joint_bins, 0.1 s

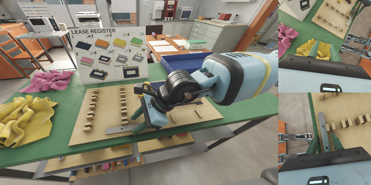R joints 143 39 -108 127 -74 39 -13, 400 -14 42, -4 62 -79, 100 5 -1, 45. L joints 113 74 -40 95 119 -101 -37, 476 397 222, 21 -57 -79, -93 -36 1, 36. Torso joints 281. Base. Head -7 44. Camera 233 -9 365, 71 -8 -70, -11 -99 0

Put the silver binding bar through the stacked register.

127 128 127 128 125 127 129 105 128 128 128 128 128 128 128 84 128 128 128 128 128 128
